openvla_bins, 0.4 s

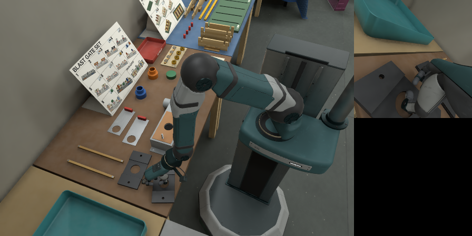R -88 275 1048, 0 67 74, -99 9 -7, 10, tips 19 29 107, 18 63 108, 6 45 63. Base. Camera 1801, -4 -63 -78

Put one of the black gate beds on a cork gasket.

128 129 126 140 115 115 0 128 127 128 128 128 128 128 128 128 128 128 128
